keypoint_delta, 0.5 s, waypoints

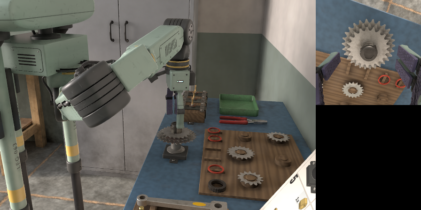R 54 348 863, 0 100 0, -12 0 99, 96. Base. Camera 459, 0 34 94, 100 0 0

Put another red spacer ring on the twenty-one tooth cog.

R566482536486499547514499455 B500500500
